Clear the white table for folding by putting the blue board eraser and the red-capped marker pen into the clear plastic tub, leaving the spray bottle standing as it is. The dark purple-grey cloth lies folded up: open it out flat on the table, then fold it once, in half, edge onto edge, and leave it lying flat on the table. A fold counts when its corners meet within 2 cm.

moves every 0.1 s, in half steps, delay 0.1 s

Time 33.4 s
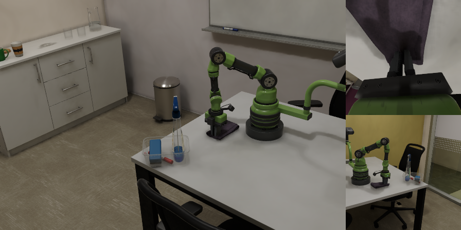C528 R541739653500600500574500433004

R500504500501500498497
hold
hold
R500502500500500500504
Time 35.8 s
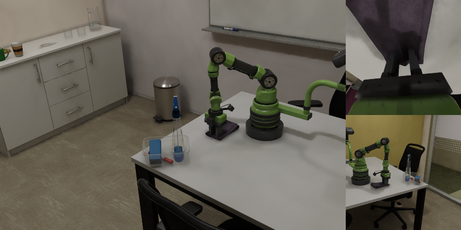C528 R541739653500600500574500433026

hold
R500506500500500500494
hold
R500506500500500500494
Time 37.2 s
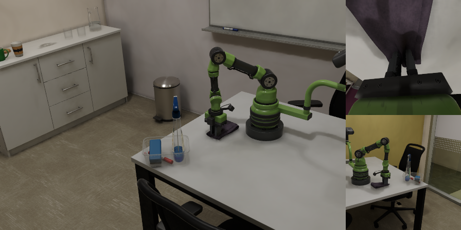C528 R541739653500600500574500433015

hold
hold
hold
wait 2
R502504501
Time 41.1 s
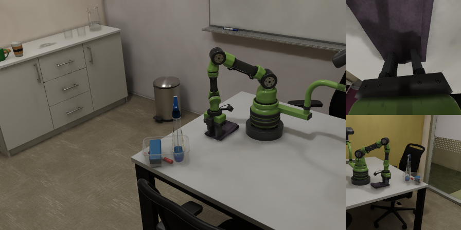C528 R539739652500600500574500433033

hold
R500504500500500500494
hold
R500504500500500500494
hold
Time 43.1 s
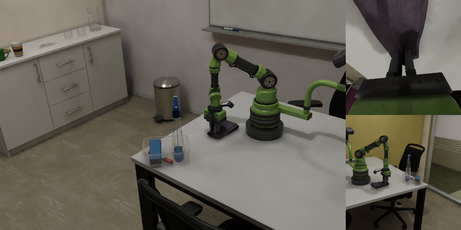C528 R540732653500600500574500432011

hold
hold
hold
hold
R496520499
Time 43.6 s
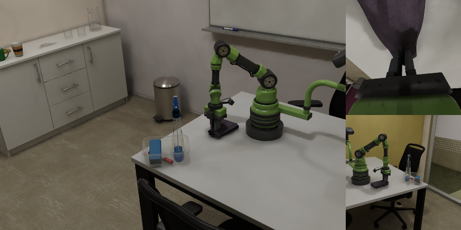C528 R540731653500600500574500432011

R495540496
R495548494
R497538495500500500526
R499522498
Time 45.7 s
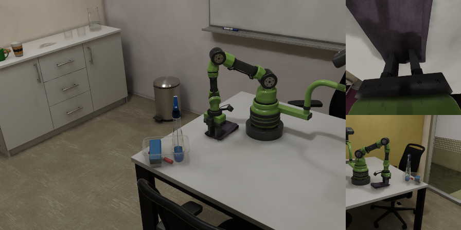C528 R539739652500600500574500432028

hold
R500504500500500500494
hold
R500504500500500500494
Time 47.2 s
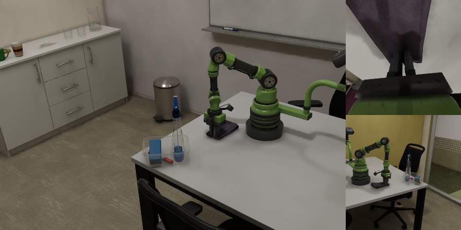C528 R540738652500600500574500432009

R503464503
R503464503
R503474503
hold
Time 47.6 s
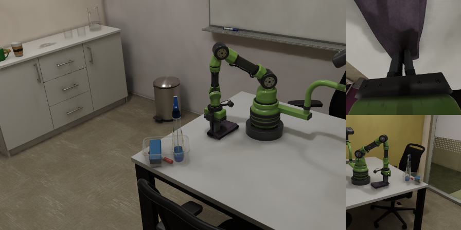C528 R540732653500600500574500432009

hold
hold
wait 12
R499520498
R495538496
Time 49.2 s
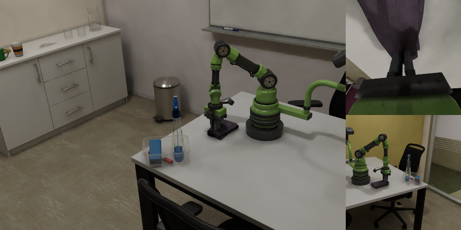C528 R540731653500600500574500432009

R495546496
R497540497500500500525
R499524498
hold
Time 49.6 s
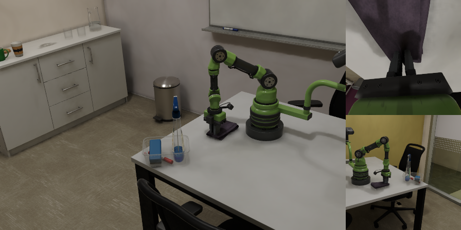C528 R540738652500600500574500432031

hold
R500500500
R500490500
R500480500500500500494
R499482504
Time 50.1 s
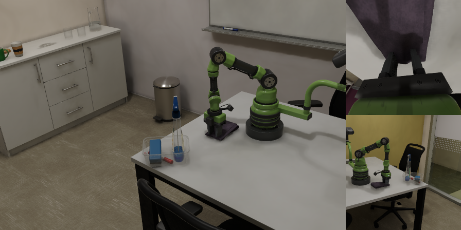C528 R539737652500600500574500432030

R498490508500500500494
R498510508
R499522504500500500497
R499524502
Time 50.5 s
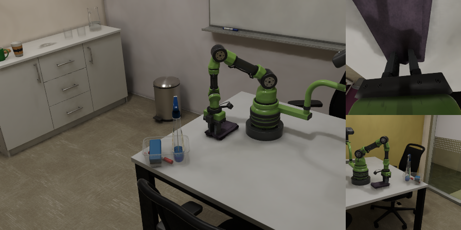C528 R539737653500600500574500432021

hold
R500508500
hold
hold
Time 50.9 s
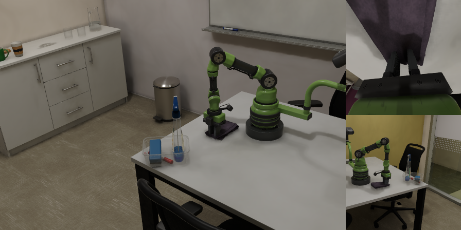C528 R539739653500600500574500432021

R500504500500500500503
hold
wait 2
R500506500500500500494
hold
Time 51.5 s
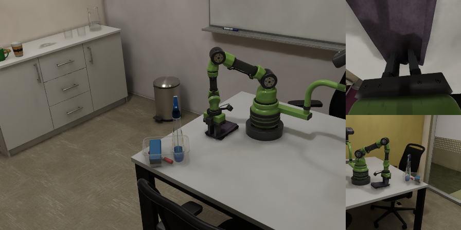C528 R539739653500600500574500432023

R500506500500500500494
hold
R500506500500498500495
hold
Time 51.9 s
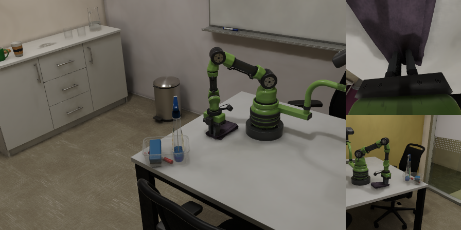C528 R539739653500600500574500432013

hold
hold
R500506500500500500496
R500506500500500500504
hold
R500506500500500500504
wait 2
R500506500500500500530
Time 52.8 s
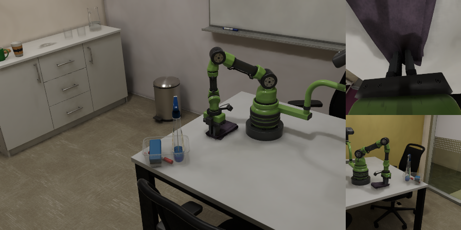C528 R539739653500600500574500433012

hold
hold
hold
hold
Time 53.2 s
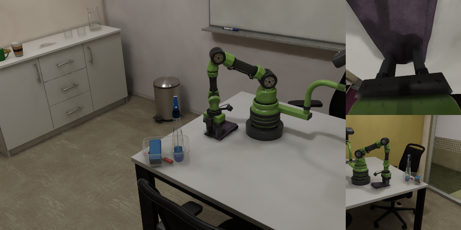C528 R539739653500600500574500433041

R502496501
R502484501500500500494
R502480501
R500486500500500500494
R500494500500500500494
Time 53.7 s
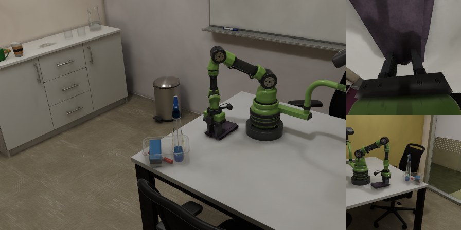C528 R539737653500600500574500433032

R500498500500500500494
R500498500500500500494
hold
hold
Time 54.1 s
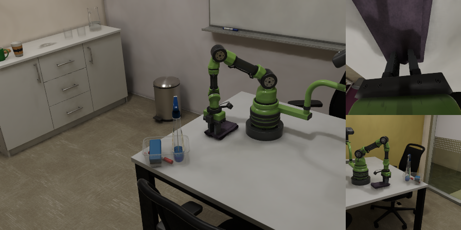C528 R539736653500600500574500433023

hold
R500508500
R500518500
R500522500
R500516500
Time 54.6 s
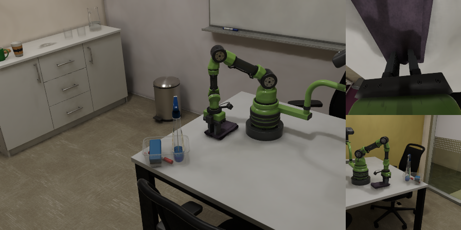C528 R539738653500600500574500433023

hold
R500506500
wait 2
R500502500
R500492500
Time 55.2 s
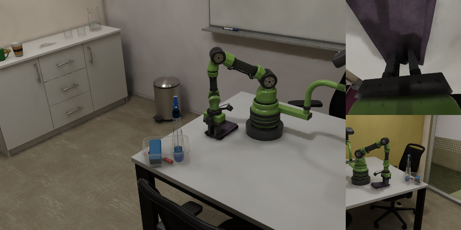C528 R539739653500600500574500433023

R500484500500500500495
R501484498
R503492497
R503506497
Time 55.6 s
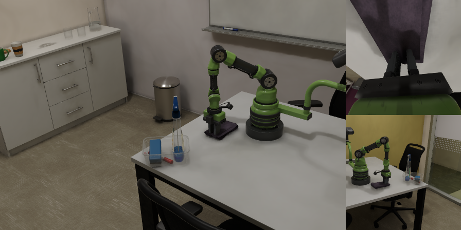C528 R539736653500600500574500433018

R502518499
R500518500
R500512500
hold
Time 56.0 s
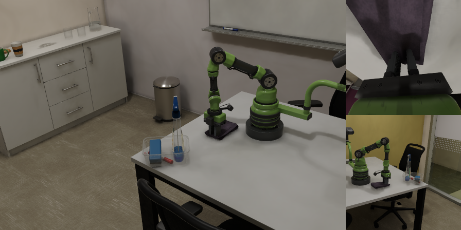C528 R540739653500600500574500433018

R500506500
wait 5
R500504500500500500494
hold
R500506500500500500495
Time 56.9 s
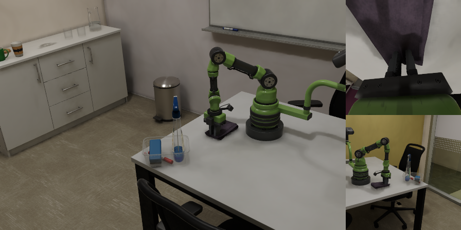C528 R540739653500600500574500433013

hold
R500506500500500500497
hold
R500506500500500500497
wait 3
R500496500500500500497
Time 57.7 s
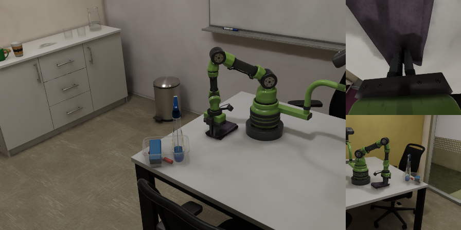C528 R539739653500600500574500433008

R500488500
R502478501
R503472503
R503464505
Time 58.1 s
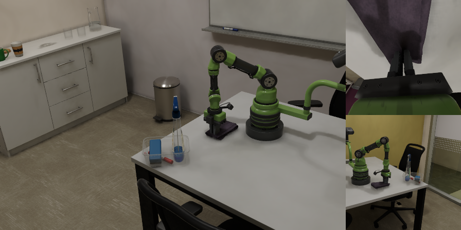C528 R540736653500600500574500433008

R503464505
R503474503
hold
R500496500
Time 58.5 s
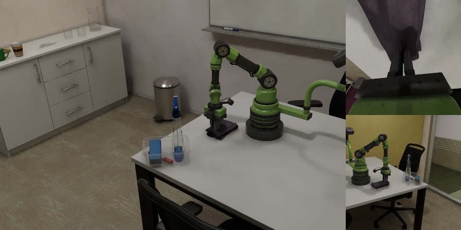C528 R540731654500600500574500433008

hold
hold
hold
R506466506
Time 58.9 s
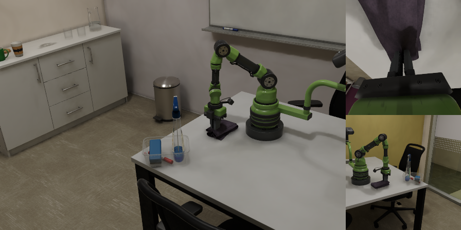C528 R540730654500600500574500433008

R510432514
R516404517
R518400518
R519398518
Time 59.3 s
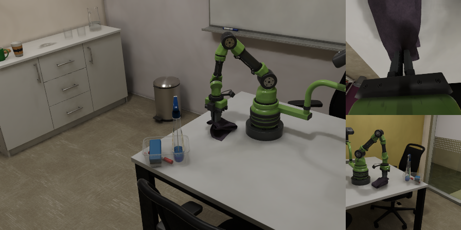C528 R542717656500600500574500433008

R518404518
R513432512
hold
hold
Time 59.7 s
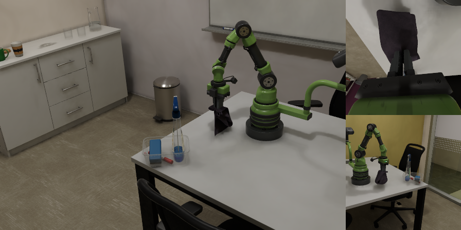C528 R545704658500600500574500433008

hold
hold
hold
hold
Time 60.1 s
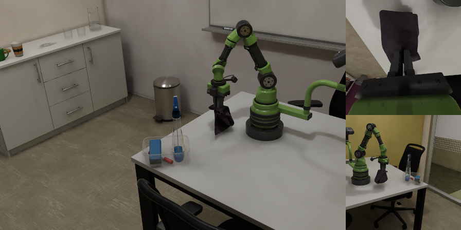C528 R545704658500600500574500433008

hold
hold
hold
hold
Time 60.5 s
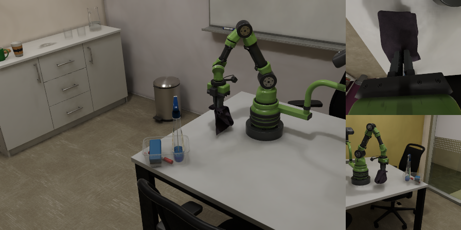C528 R545704658500600500574500433008

hold
hold
hold
hold
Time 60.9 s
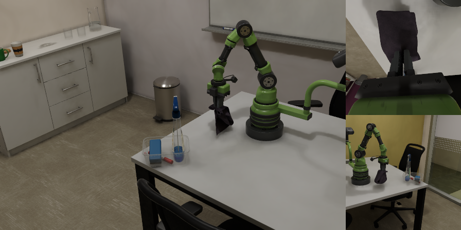C528 R545704658500600500574500433008

hold
hold
hold
hold
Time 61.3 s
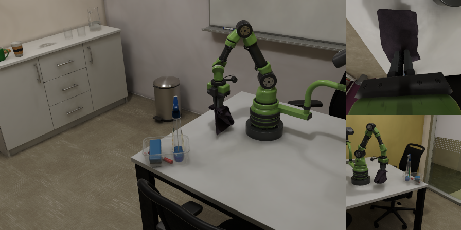C528 R545704658500600500574500433008

hold
hold
hold
hold
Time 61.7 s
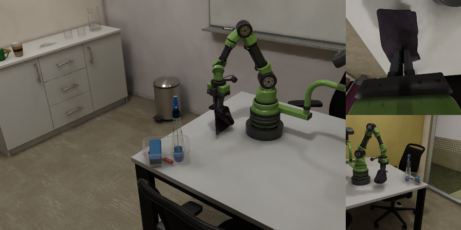C528 R545704658500600500574500433008

hold
hold
hold
hold
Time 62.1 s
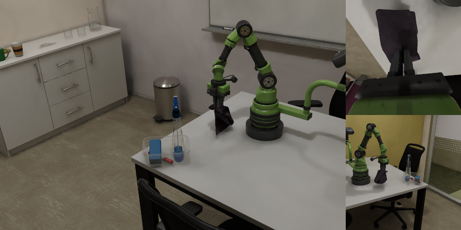C528 R545704658500600500574500433008

hold
hold
hold
hold
hold
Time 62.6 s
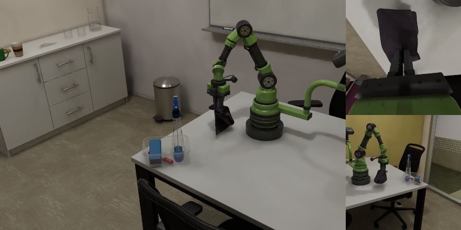C528 R545704658500600500574500433008

hold
hold
hold
hold
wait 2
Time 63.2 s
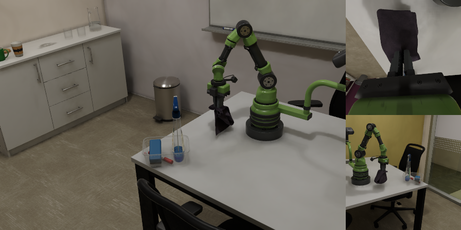C528 R545704658500600500574500433008

hold
hold
R495462494500486500500
R493424489500470500500
R491396483500458500500
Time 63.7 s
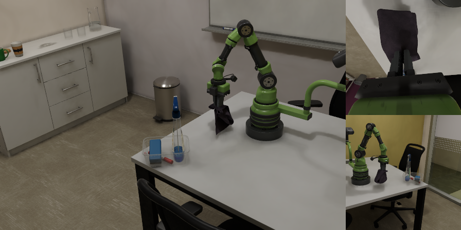C528 R544699658500600500578500438007

R491392481500454500500
R489400474500454500500
R489412467500452500500
R488432463501452498500
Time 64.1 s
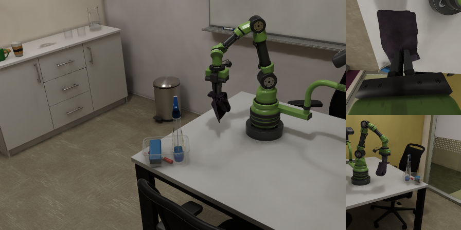C528 R542681653499600500592501461007

R490452464501452498497
R490468464500454500500
R491478462498454499500
R489484459498454499500
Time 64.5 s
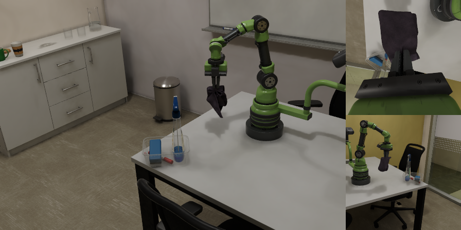C528 R541674647500600500599500488006

R488488457500454500504
R489492453500454500500
R490494451500454500500
R488496450498454499500
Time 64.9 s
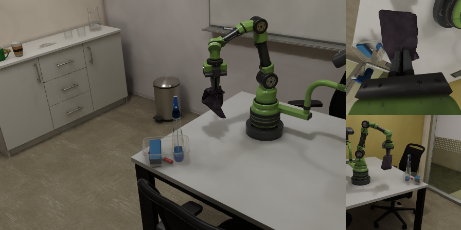C528 R539672639500600501599500516006

R488496450498454499500
R488498448500452500500
R490498449500454500500
R490500449500454500500
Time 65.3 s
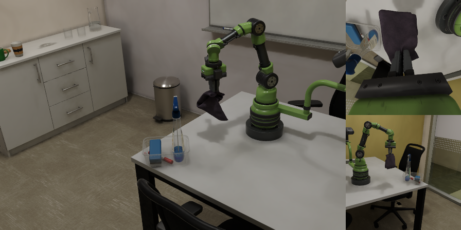C528 R537672630500600501590499543006

R490500449498454499500
R490500449498454499500
R491502447498454501500
R491502447499454502500
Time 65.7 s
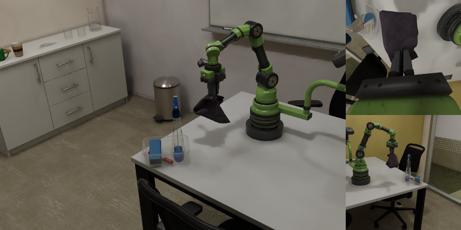C528 R535672621500600500576500565005

R493502448500454500500
R493502448500454500500
R491502447500454500500
R491502447498454499500
